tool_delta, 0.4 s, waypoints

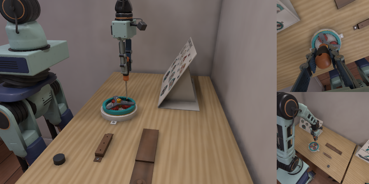R -52 249 787, 1 100 0, -35 1 -93, 31. Base. Camera 466, 0 42 91, 100 1 0

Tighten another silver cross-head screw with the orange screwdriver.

R499501504499499538489 B500500500
